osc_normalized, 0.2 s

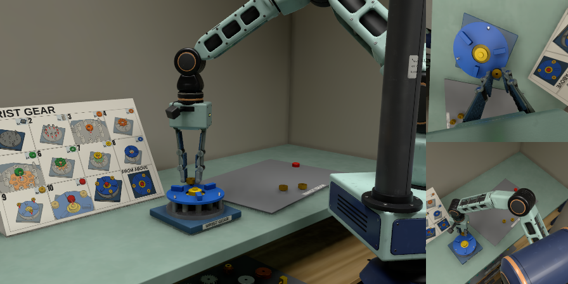R 372 416 93, -1 0 -100, 34 94 0, 24. Base. Camera -691 492 386, 97 -12 -19, -12 -99 0

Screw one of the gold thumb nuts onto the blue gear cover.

[-0.006, 0.005, -0.001, 0.010, 0.005, -0.418, 0.71, 0.000, 0.000, 0.000]
